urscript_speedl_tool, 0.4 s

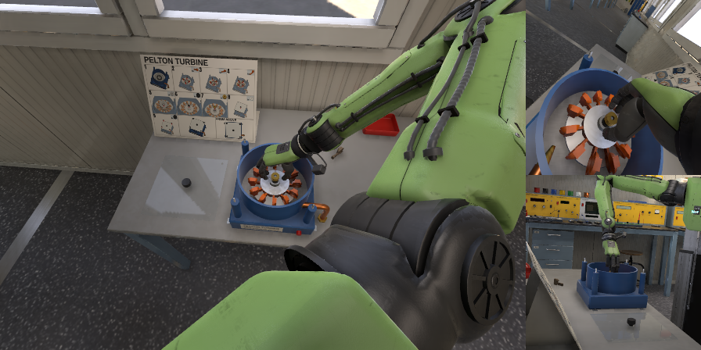R 37 573 365, 0 100 1, -98 0 19, 40, tips 15 19 124, 24 74 126, 6 74 125, -10 40 66. Base. Head -37 57. Camera 706, 0 84 54, 100 0 0

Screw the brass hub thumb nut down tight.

speedl(in_tool([0.001, -0.002, -0.008, 0.02, -0.04, -0.66]), a=5)
rq_move(149)
set_thumb([0.000, 0.000, 0.000])
set_index([0.000, 0.000, 0.000])
set_middle([0.000, 0.000, 0.000])
set_ring([0.000, 0.000, 0.000])
set_base([0.000, 0.000, 0.000])
set_head([0.00, 0.00])
